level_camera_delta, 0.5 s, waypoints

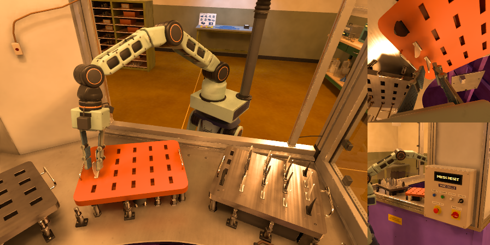R -281 485 494, -3 95 -31, 99 0 -11, 27. Base. Camera 637, 2 54 84, 100 -3 0

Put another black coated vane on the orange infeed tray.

R503479500500500500503 B500500500
